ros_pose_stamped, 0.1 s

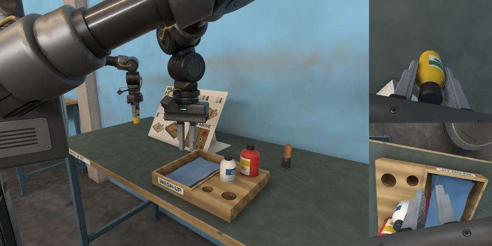R 419 -199 177, 0 0 -100, -71 71 0, 18. L 479 562 103, 1 1 -100, 62 78 1, 36. Base. Camera 155 -709 401, 43 86 -27, 89 -45 -2
right_pose: {position: {x: 0.4187, y: -0.1991, z: 0.1772}, orientation: {x: 0.384, y: -0.923, z: 0.000, w: 0.002}}
right_gripper: {position: 0.0175}
left_pose: {position: {x: 0.4785, y: 0.5618, z: 0.1034}, orientation: {x: 0.330, y: 0.944, z: 0.004, w: 0.001}}
left_gripper: {position: 0.0362}
base: {forward: 0.0000, left: 0.0000, turn_left: 0.000}

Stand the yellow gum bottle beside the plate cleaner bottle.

right_pose: {position: {x: 0.4187, y: -0.1992, z: 0.1772}, orientation: {x: 0.384, y: -0.923, z: 0.000, w: 0.001}}
left_pose: {position: {x: 0.4654, y: 0.5206, z: 0.1142}, orientation: {x: 0.322, y: 0.947, z: -0.001, w: 0.001}}
left_gripper: {position: 0.0303}
base: {forward: 0.0000, left: 0.0000, turn_left: 0.001}
